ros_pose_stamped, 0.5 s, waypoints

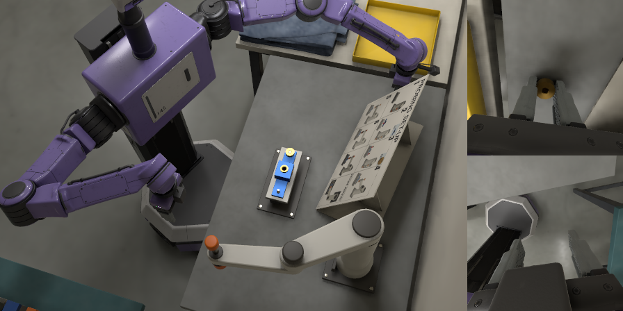R 369 -239 1050, 0 0 -100, 42 -91 0, 68. L 557 580 836, 0 0 -100, 34 -94 0, 26. Base. Camera 950 -423 2361, -38 27 -89, 73 68 -10
right_pose: {position: {x: 0.3693, y: -0.2394, z: 1.0500}, orientation: {x: -0.977, y: -0.215, z: -0.001, w: 0.000}}
right_gripper: {position: 0.0675}
left_pose: {position: {x: 0.5574, y: 0.5804, z: 0.8365}, orientation: {x: -0.985, y: -0.172, z: 0.000, w: 0.001}}
left_gripper: {position: 0.0262}
base: {forward: 0.0000, left: 0.0000, turn_left: 0.000}

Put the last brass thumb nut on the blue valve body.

right_pose: {position: {x: 0.3693, y: -0.2395, z: 1.0500}, orientation: {x: -0.976, y: -0.219, z: -0.001, w: 0.000}}
left_pose: {position: {x: 0.5578, y: 0.5799, z: 0.8961}, orientation: {x: -0.985, y: -0.172, z: 0.000, w: 0.001}}
left_gripper: {position: 0.0000}
